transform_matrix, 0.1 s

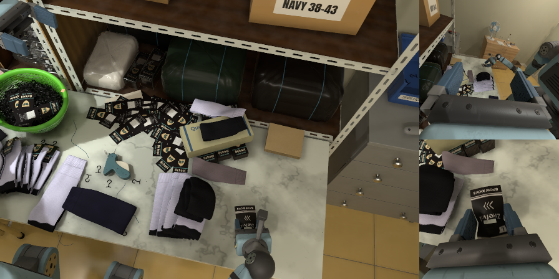R 391 -549 106, 72 19 -67, 26 -97 0, 54. L 609 31 537, -21 -98 -7, -97 20 12, 94. Camera 110 -441 1170, 45 5 -89, 20 -98 4
right matrix: 0.645 0.256 0.720 0.391 0.171 -0.967 0.191 -0.549 0.745 0.000 -0.668 0.106; gripper: 0.054
left matrix: 0.104 -0.972 -0.210 0.609 -0.093 0.200 -0.975 0.031 0.990 0.121 -0.070 0.537; gripper: 0.094

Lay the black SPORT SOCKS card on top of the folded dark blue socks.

right matrix: 0.645 0.256 0.720 0.391 0.171 -0.967 0.191 -0.549 0.745 0.000 -0.667 0.106
left matrix: 0.103 -0.972 -0.210 0.609 -0.093 0.200 -0.975 0.031 0.990 0.120 -0.069 0.537
